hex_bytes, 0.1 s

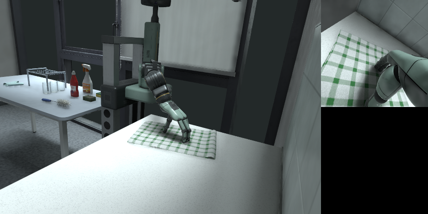R 88 367 797, 1 100 -1, 77 -2 -64, 95, tips 13 -10 124, 21 101 125, 6 100 125, -12 102 122. Camera 1292, 2 30 95, 100 -7 0

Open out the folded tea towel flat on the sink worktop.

8118218018147FC8EE0B9800800800800800800800800800800800800
